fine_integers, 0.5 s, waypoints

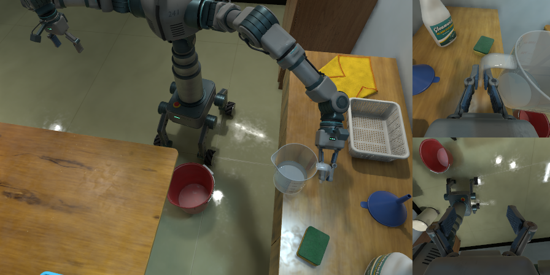R 395 -278 1026, 0 0 -100, 0 -100 0, 96. L 567 743 952, 87 17 -47, 20 -98 0, 9. Base. Camera 965 563 1712, -46 -23 -86, -36 93 -6
39522,-27823,102638,-31408,16,72,9600,56695,74271,95186,-25965,-2543,-15586,877,0,0,0

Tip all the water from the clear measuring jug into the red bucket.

39447,-27896,102639,-31399,16,58,9600,60587,63945,93057,-26504,-1577,-16025,0,8,-9,1
